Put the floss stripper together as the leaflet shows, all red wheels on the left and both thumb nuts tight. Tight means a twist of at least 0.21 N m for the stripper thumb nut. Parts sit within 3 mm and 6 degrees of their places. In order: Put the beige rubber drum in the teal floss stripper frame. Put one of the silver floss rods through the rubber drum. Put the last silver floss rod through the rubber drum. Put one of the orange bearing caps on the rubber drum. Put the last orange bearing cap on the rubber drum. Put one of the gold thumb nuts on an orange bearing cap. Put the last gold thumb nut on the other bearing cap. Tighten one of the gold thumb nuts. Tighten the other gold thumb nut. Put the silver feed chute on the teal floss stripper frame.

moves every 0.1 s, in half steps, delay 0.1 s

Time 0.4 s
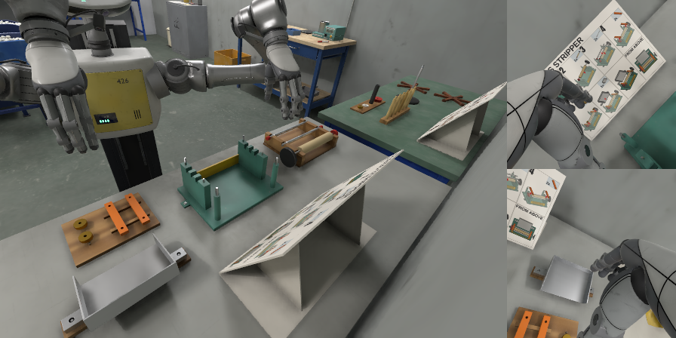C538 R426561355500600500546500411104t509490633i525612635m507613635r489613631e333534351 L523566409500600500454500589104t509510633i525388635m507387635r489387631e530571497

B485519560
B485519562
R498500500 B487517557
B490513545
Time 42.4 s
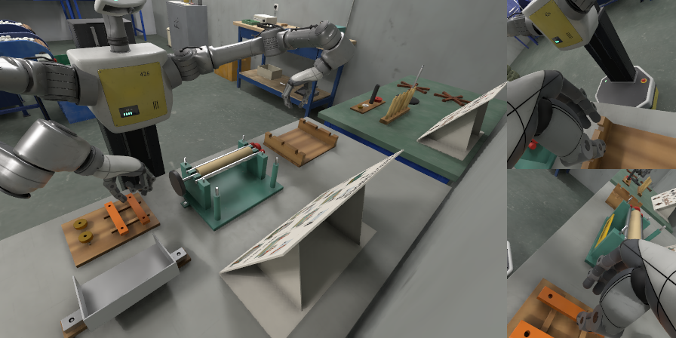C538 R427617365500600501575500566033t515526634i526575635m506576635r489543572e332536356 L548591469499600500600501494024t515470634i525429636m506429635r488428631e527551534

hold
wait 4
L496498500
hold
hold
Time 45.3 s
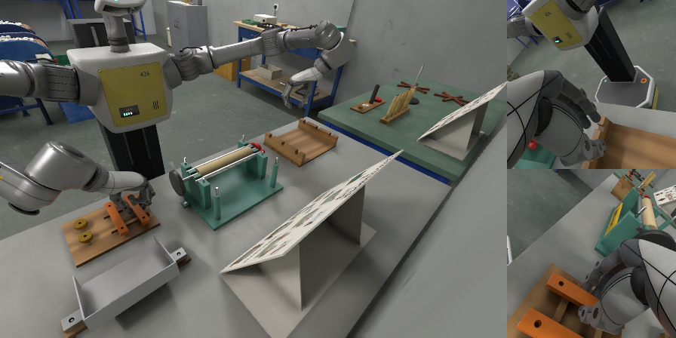C538 R426628365500600500576500565015t516534634i526565635m507566635r489543567e333541354 L548591469499600500600501493024t515470634i525429636m506429635r488428631e527551534

R498464502t501515496r500501497
R498466500t501515496m499493498r500501497
R498478498t501515495r500501497
Rt501515495r500501497
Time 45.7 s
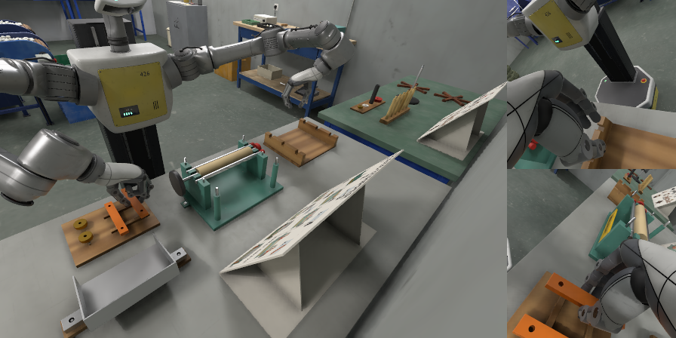C538 R426621365500600500576500565015t516534634i525565635m507566635r489544563e331538356 L548591469499600500600501494024t515470634i525429636m506429635r488428631e527551535

R498498500t501515495
Rt501515495r500501499
R498496502t501515495r500502499
R498482502t501515496
R500464502t501515496
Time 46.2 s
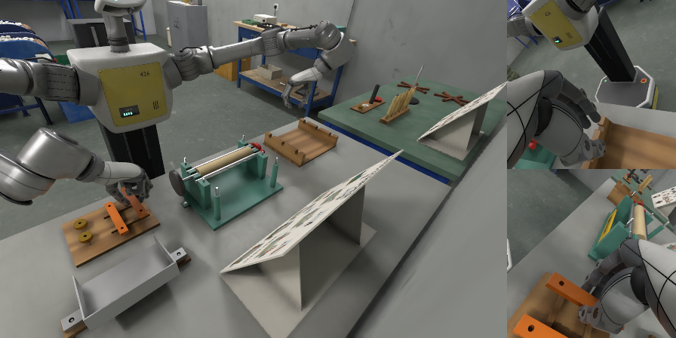C538 R426621365500600500576500565015t516534634i525565636m506566635r489546561e331538356 L548591469499600500600501493024t515470634i525429636m506429635r488428631e527551534

R502434504t500515496
R509408509t500515495
R535404526502502502500t500515495e528454517
R564418544t500515495e560454515
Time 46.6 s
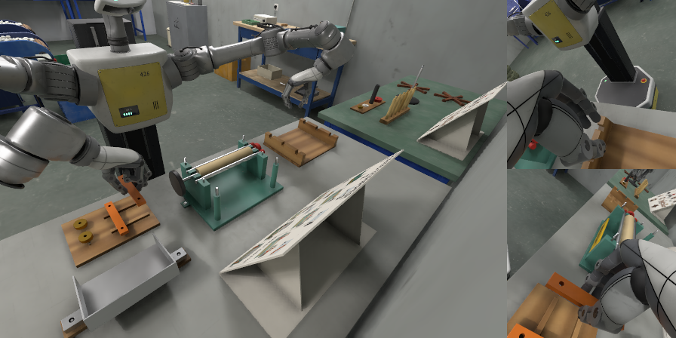C538 R429605366501600500576499565015t516534634i525565635m506566635r489547560e332530359 L548591469499600500600501494024t515470634i525429636m506429635r488428631e527551535

R590450559t500515495e588464509
R605478568t500515495e606474507
R610492573t500515495
R610496573500502498500t500515496
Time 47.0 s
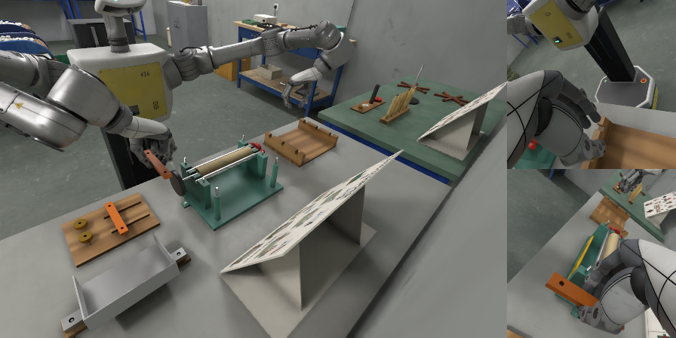C538 R446596377499600501576500565015t516534634i525565635m506566635r489547560e347524361 L548591469499600500600501494024t515470634i525429636m506429635r488428631e527551534

R606498574t500515496
R604498574t500515496
R604498574501502496500t500515495
R606498574t500515495
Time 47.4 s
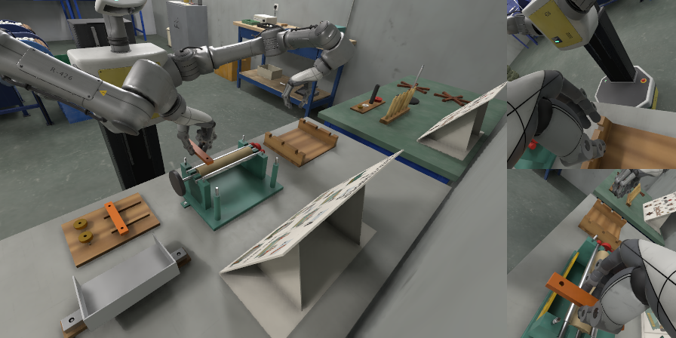C538 R470596393499600501577500564015t516534634i525565635m506565635r489547560e371521366 L548591469499600500600501493024t515470634i525429636m506429635r488428631e527551535

R606498572t500515495
R605496570t499515495
R599500564t499515496
R588506558502502498500t499515496
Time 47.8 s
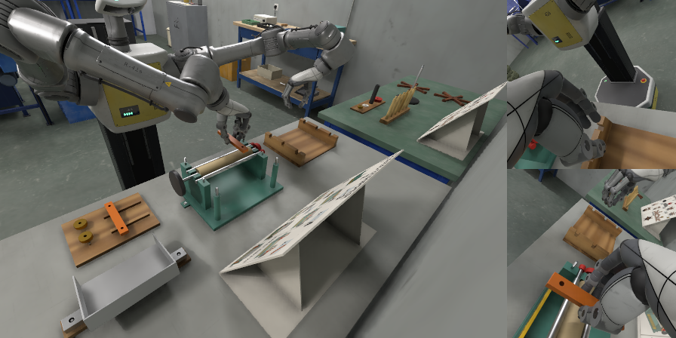C538 R493595409499600502577500564015t516534634i525565635m506565635r489547560e395523376 L549591469499600500600501493024t515470634i525429636m506429635r488428631e527551535

R557516537t499515496
R524522517t499515495
R502516504t499515495
Rt499515495
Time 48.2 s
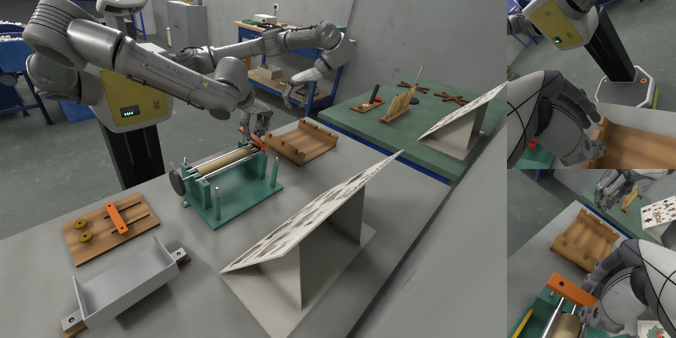C538 R507599418499600503577499563015t516534634i525565635m506565635r489547560e408528384 L549591469499600500600501494024t515470634i525429636m506429635r488428631e527551534

Rt499515496
Rt499515496
R498498500t499515496
Rt499515495
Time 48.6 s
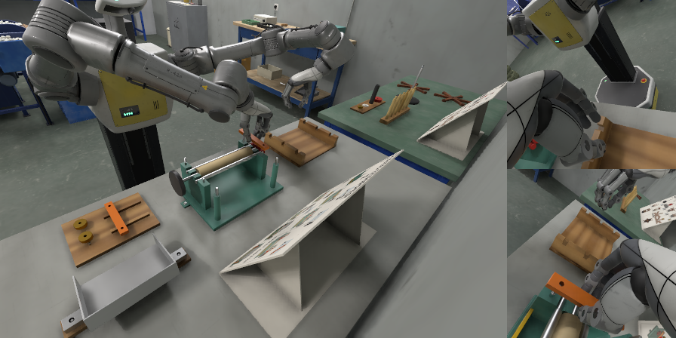C538 R507599418500600503578498563015t516534634i525564635m506565635r489547560e408528383 L548591469499600500600501494024t515470634i525429636m506429635r488428631e527551535

R496498499t499515495
Rt499515495
Rt498515496
Rt498515496
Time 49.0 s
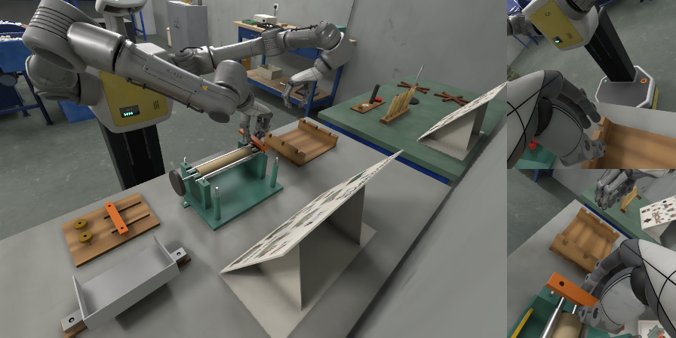C538 R507599417500600503578498563015t516534634i525564635m506565635r489547560e408528383 L548591469499600500600501494024t515470634i525429636m506429635r488428631e527551535

Rt498515496i499492498
Rt498516495
R496500500498500498500t498515495
R496506500t498515495i499492497
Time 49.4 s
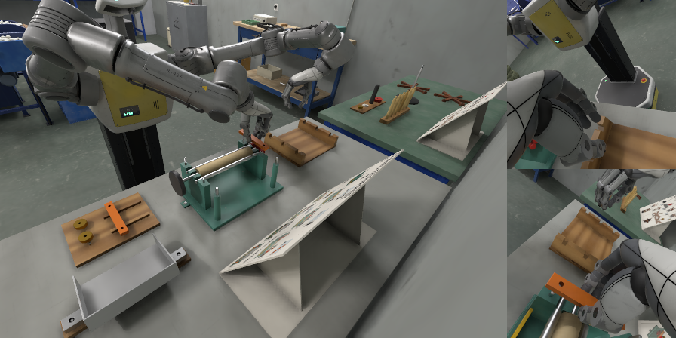C538 R507600417500600503578498563015t516534634i526565636m506566635r489547560e408528383 L548591469499600500600501494024t515470634i525429636m506429635r488428631e527551535

R496508502498500498500t498515495m500493497
R496510502t498515495
R496506500t498515496
R496502500t498515496
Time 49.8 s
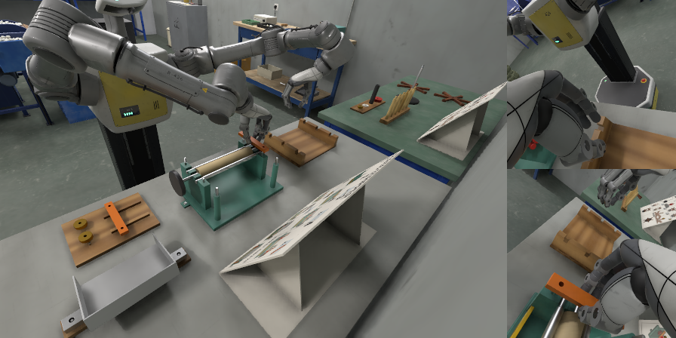C538 R507602418501600501577499563015t516534634i526564636m507565635r489547560e408528383 L548591469499600500600501494024t515470634i525429636m506429635r488428631e527551535

Rt498515496
Rt498516495
Rt498516495
R498500498t498516495
R498502498500502500500t498515495
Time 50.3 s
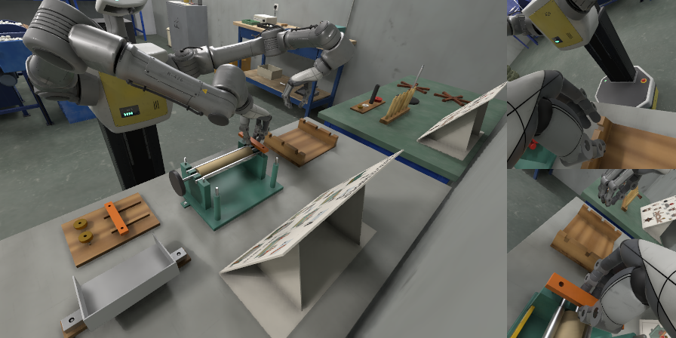C538 R507602418501600501577499563015t516534634i526564636m507565635r489547560e408528383 L548591469499600500600501493024t515470634i525429636m506429635r488428631e527551535

R498506498t498515495
R498506500t498515495
R496504500t498515496
Rt498515496
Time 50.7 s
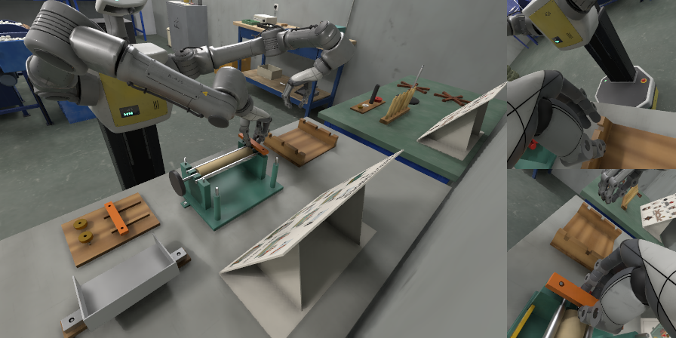C538 R507604418501600501578499563015t516533634i526564635m507565635r489547560e408529383 L548591469499600500600501494024t515470634i525429636m506429635r488428631e527551535

Rt498515496
Rt498516495
Rt498516495
Rt499508498i499496499m500497499
Rt500499500i500499500m500499500
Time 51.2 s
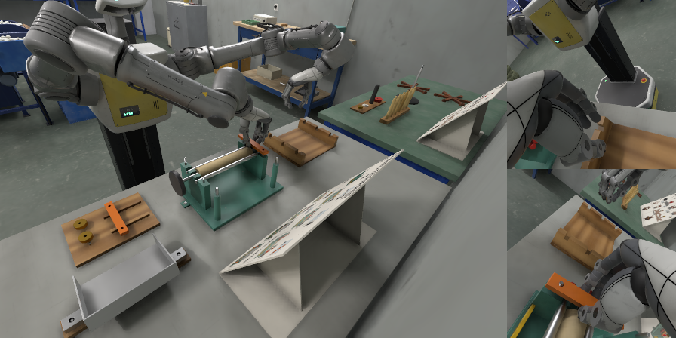C538 R507604418501600501578499562015t516533634i526564636m507566635r489547560e408529383 L548591469499600500600501493024t515470634i525429636m506429635r488428631e527551535

Ri500501500m500501500
hold
Rt500499500i500501500m500501500
Ri500501500m500501500
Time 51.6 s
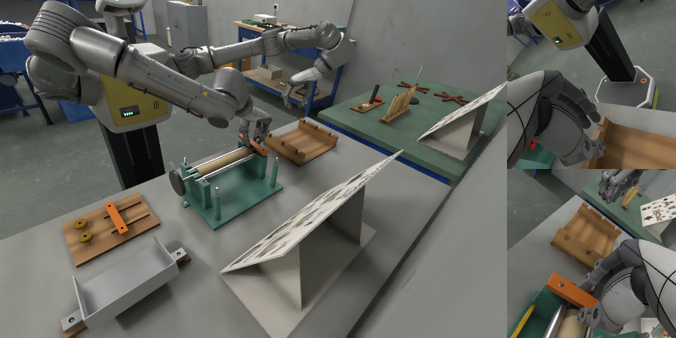C538 R507604418501600501578499562019t515531634i526566636m507567635r489547560e408529383 L548591469499600500600501494024t515470634i525429636m506429635r488428631e527551535

Rt499495500i500505500m500505500
R498500500t499494500i500509500m500507500r500498505
Rt499496500m500506500
Rr500499506
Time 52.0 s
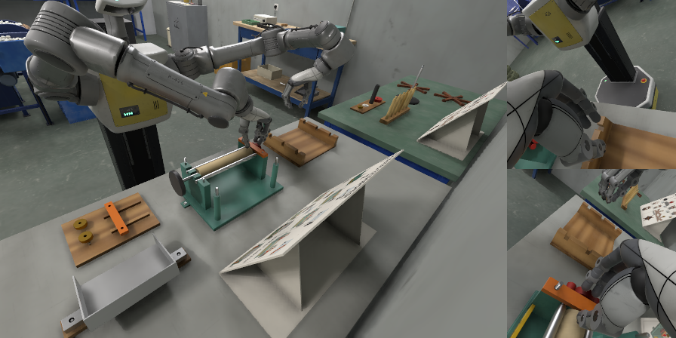C538 R507604418501600501578499563029t515527634i526572636m507573635r489546563e408529383 L548591469499600500600501493024t515470634i525429636m506429635r488428631e527551535

Ri499501500r500499506
Rr500499505
Rr500499504
Rr500499502
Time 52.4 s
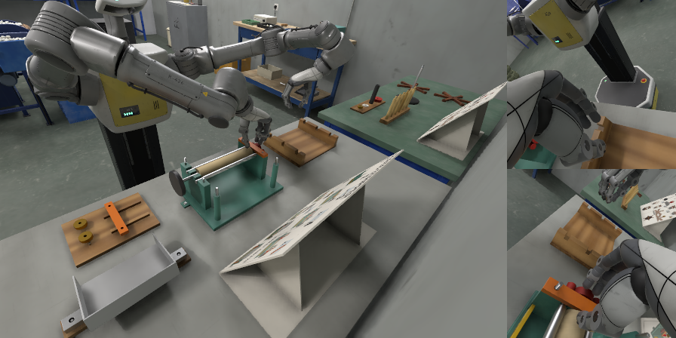C538 R507604418501600501578499562031t515527634i525575636m507574635r489544570e408529383 L548591469499600500600501494024t515470634i525429636m506429635r488428631e527551535

hold
Rt500498500
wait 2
R496484500
R492468497t500497501i500501500m500501500
R478452489t500499500
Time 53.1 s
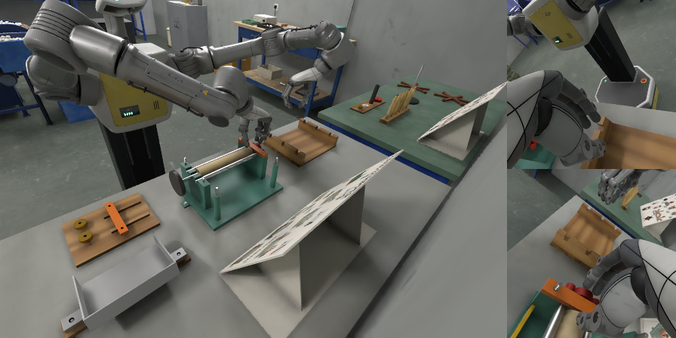C538 R507602417500600501578499563033t515526634i525575636m507574635r489543571e408529383 L549591469499600500600501493024t515470634i525429636m506429635r488428631e527551534

R457448477 L496496500
R426464455t500501500
R402486438
R392498429500498502500
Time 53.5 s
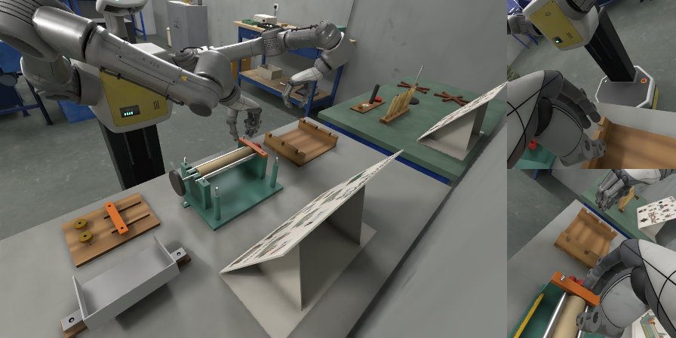C538 R496594410501600501578498562034t514525634i525576636m507575636r489543571e398522379 L549591469499600500600501494024t515470634i525429636m506429635r488428631e527551534

R392500427
R392502427500498502500
R392502425
R394500424500498502500
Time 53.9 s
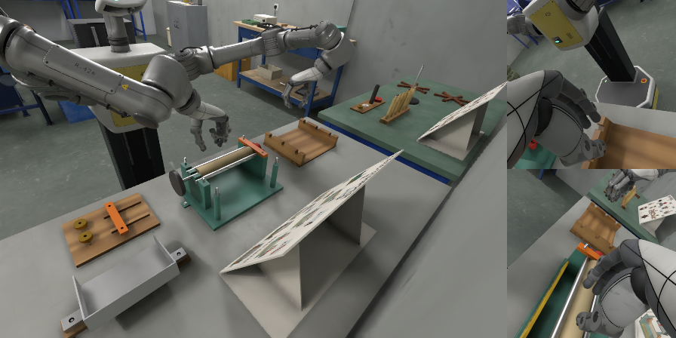C538 R473594394501600501577498563034t514526634i525576636m507575636r489543571e375521368 L549591469499600500600501494024t515470634i525429636m506429635r488428631e527551534

R394500426e408510477
R392500425500498504500
R390498425500496502500
R388500425
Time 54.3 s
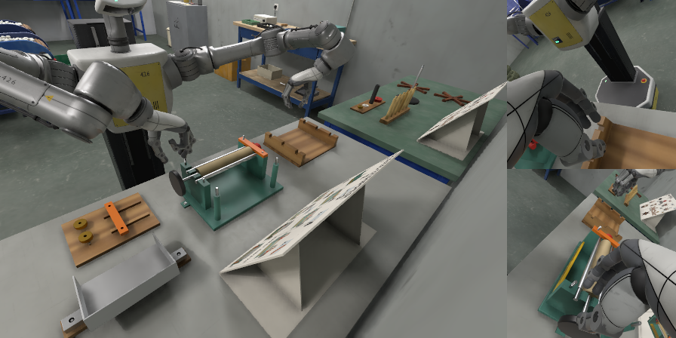C538 R447594376502600501576498565034t514526634i525576636m507575636r489543571e346524361 L548591469499600500600501494024t515470634i525429636m506429635r488428631e527551534

R386502429
R391508433499498504500
R399518436
R423540447
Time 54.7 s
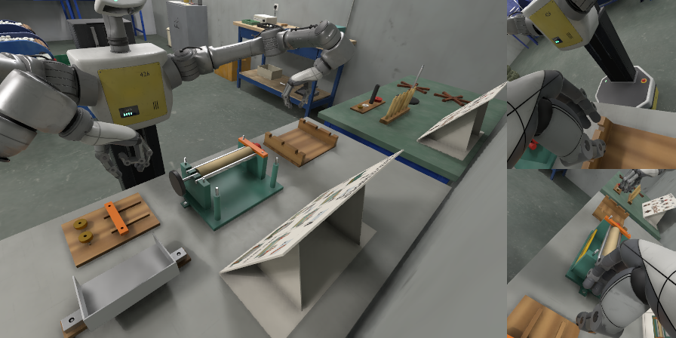C538 R427595363501600500576499565034t514526634i525576636m507575636r489543571e330528361 L548591469499600500600501494024t515470634i525429636m506429635r488428631e527551534

R447564460
R471580477500498502500
R487582492
R494562501
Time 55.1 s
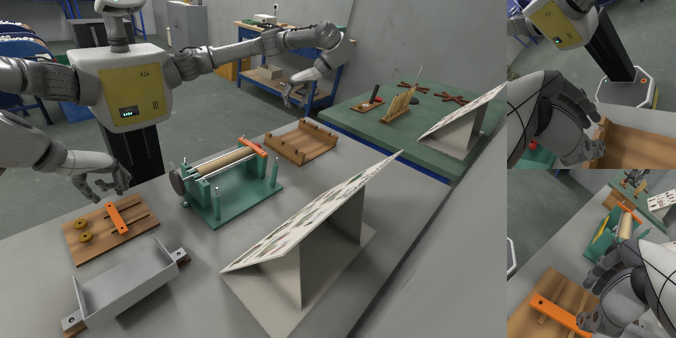C538 R417610355500600501575499566034t514526634i525576636m507575635r489543571e322536359 L548591469499600500600501494024t515470634i525429636m506429635r488428631e527551534

R494538503
R496518502
hold
hold
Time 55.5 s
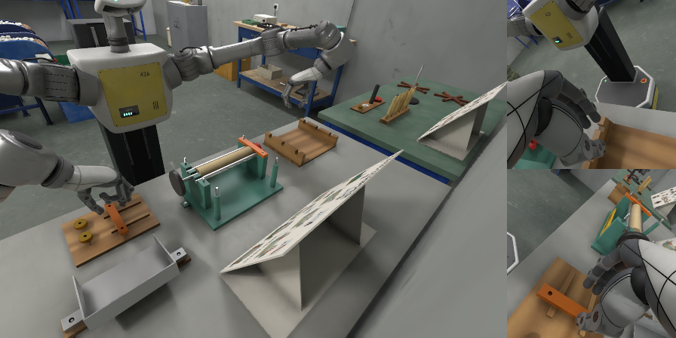C538 R417617355500600501575500566034t514526634i525576636m507575635r489543571e322539357 L548591469499600500600501493024t515470634i525429636m506429635r488428631e527551534

hold
hold
hold
R499498504
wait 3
R496514500
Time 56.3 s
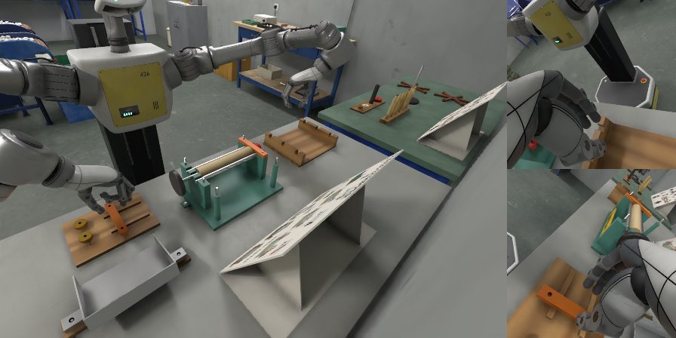C538 R417617356500600501575500566034t514526634i525576636m507575635r489543571e323539357 L548591469499600500600501493024t515470634i525429636m506429635r488428631e527551534

R494530501
R494536501
R496534500t500503500i500497500m500498500
R496532500t501506500i500494500m500495500
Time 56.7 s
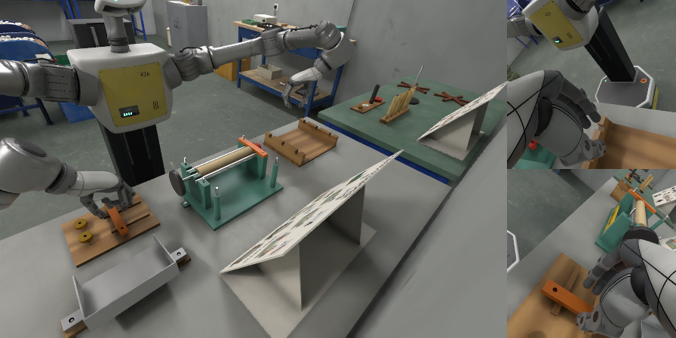C538 R416623356500600501575500566034t514526634i525576636m507575635r489543571e323542356 L548591469499600500600501494024t515470634i525429636m506429635r488428631e527551534

R498526502500502498500i500494500m500495500
R498514502t501505500i500493500m500494500
Rt501504500i500493500m500494500
Rt501505500i500493500m500494500
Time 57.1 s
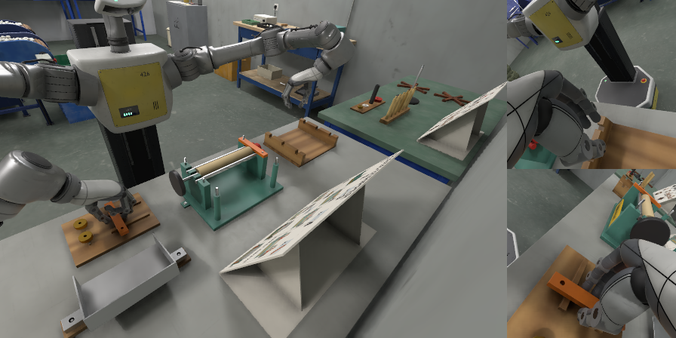C538 R416628356500600501576499565022t515532634i525569636m507570636r489543571e323544355 L548591469499600500600501493024t515470634i525429636m506429635r488428631e527551534

Rt500500499i500498500m500494500
Rt500505499i500497499m500498499
R498500500t501512496i499494497m499496497r500501498
Rt502518495i499492497m499495497r500500497
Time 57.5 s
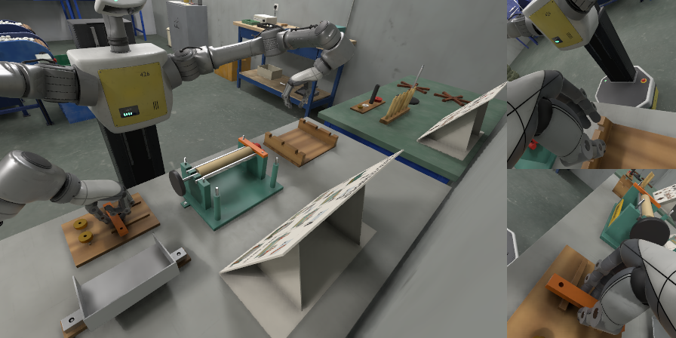C538 R416628356501600501576499565017t515532635i526565636m507565636r489543571e323544355 L548591469499600500600501494024t515470634i525429636m506429635r488428631e527551534

Rt502518495m499494497r500500497
Rt501516495m500493497r500500497
Rt501516495i498491497r500500497
Rt501516495r500500497
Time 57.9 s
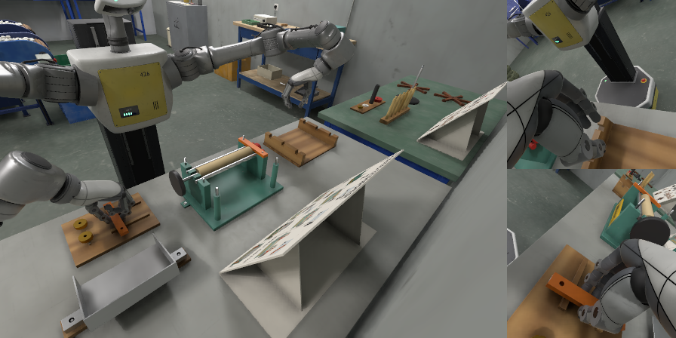C538 R416629356501600501576499565015t516534634i526565636m507566635r489544567e323544355 L548591469499600500600501493024t515470634i525429636m506429635r488428631e527551534

R498496502t501516495r500500497
R498484500t501516495r500501497
R498470500t501516495r500501497
R500464500t501516495
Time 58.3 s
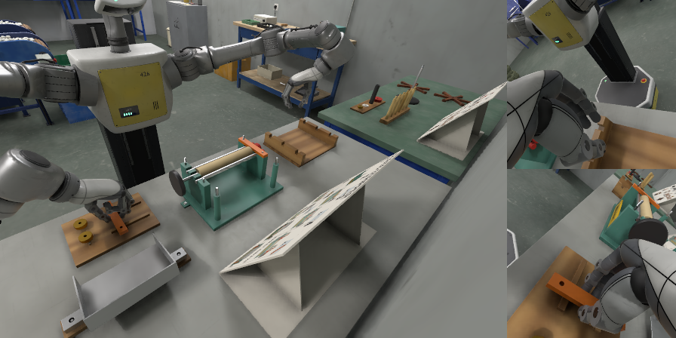C538 R416627356501600501576499565015t516534634i525565636m507566635r489544563e323544355 L548591469499600500600501493024t515470634i525429636m506429635r488428631e527551534

R500466500t501516495r500501498
R500478500t501516495
Rt501516495r500501499
Rt501516495r499501499
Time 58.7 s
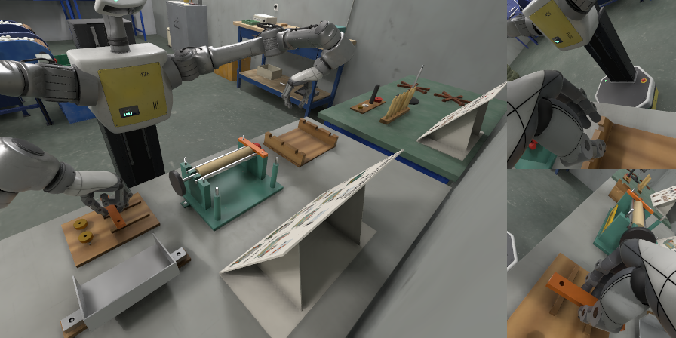C538 R416621355501600501576499565015t516534634i525565636m507566635r489545561e322541357 L548591469499600500600501494024t515470634i525429636m506429635r488428631e527551534

Rt501516495
R498496502t501516495
R498484502t501516495
R498468502t501516495
R498442502t501516495
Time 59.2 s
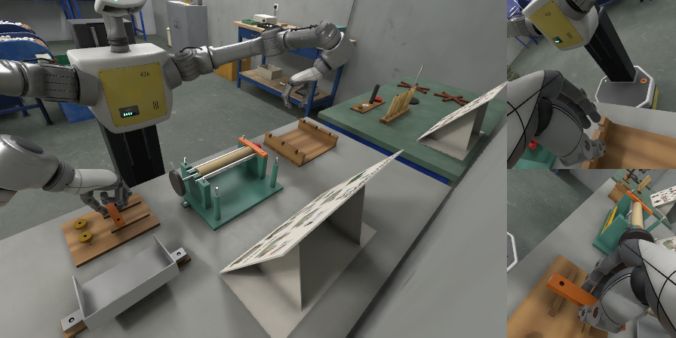C538 R416619355501600501576499565015t516534634i525565636m507566635r488546560e322541357 L548591469499600500600501493024t515470634i525429636m506429635r488428631e527551534

R500418504500500502500t501516495
R520406514t501516495
R543408523502500502500t501516495
R573436537t501516495e566462500
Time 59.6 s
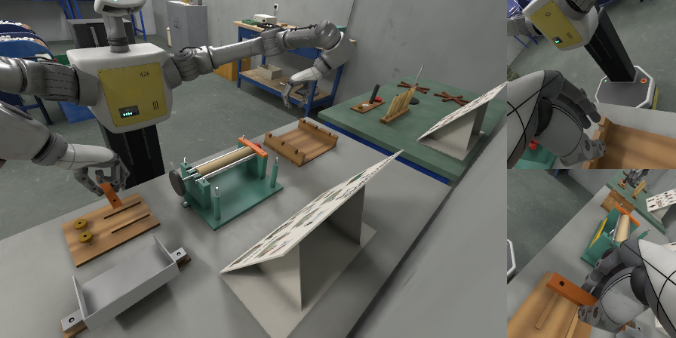C538 R419602357500600501576499565015t516534634i525565636m507566635r488546560e321536359 L548591469499600500600501494024t515470634i525429636m506429635r488428631e527551534

R595470551t501516495
R604492558502502502500t501516495
R606500559t501516495
R606500557t501516495
